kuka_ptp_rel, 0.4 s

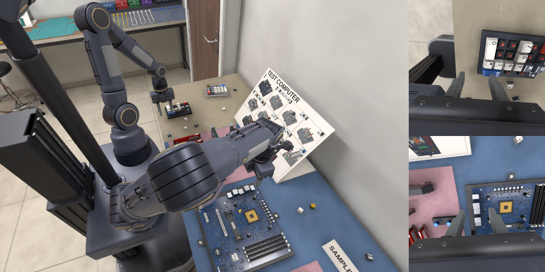R joints 11 26 25 98 -33 66 29, 461 -198 132, 0 0 -100, -2 -100 0, 47. L joints 34 3 -4 131 -10 41 59, 251 340 48, 0 -19 -98, 100 -1 0, 47. Torso joints 505. Base. Camera 189 -512 770, 20 64 -74, 95 -32 -2

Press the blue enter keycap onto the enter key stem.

R: PTP_REL {A1 0.03, A2 -0.10, A3 0.02, A4 0.08, A5 0.03, A6 -0.02, A7 -0.02}
L: PTP_REL {A1 -0.58, A2 -2.45, A3 0.39, A4 -0.06, A5 0.25, A6 2.50, A7 0.38}
L: GRIP(28.4)
